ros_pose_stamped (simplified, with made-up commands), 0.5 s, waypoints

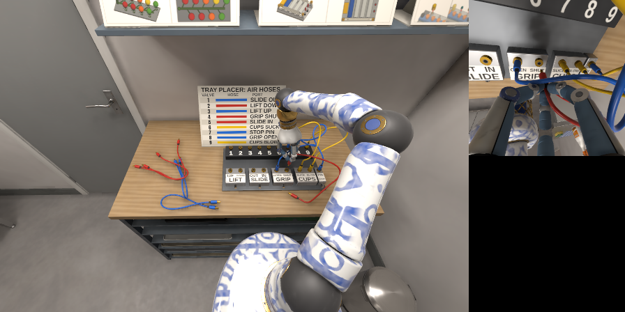R 515 -85 131, -25 -24 -94, -31 -90 31, 5, tips 0 -13 148, 7 5 147, -9 1 147. Base. Head 0 50. Camera 16 151 735, 64 0 -77, 0 -100 0
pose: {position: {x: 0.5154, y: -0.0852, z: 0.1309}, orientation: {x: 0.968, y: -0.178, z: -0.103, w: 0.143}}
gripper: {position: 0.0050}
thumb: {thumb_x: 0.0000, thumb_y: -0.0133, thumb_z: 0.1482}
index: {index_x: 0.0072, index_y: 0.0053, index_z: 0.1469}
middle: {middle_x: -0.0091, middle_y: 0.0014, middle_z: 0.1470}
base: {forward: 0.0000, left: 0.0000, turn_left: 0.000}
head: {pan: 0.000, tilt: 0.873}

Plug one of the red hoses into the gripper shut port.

pose: {position: {x: 0.5222, y: -0.0813, z: 0.1169}, orientation: {x: 0.968, y: -0.178, z: -0.104, w: 0.143}}
gripper: {position: 0.0000}
thumb: {thumb_x: 0.0000, thumb_y: -0.0121, thumb_z: 0.1478}
index: {index_x: 0.0014, index_y: 0.0030, index_z: 0.1439}
middle: {middle_x: -0.0012, middle_y: -0.0012, middle_z: 0.1430}
base: {forward: 0.0000, left: -0.0004, turn_left: 0.000}
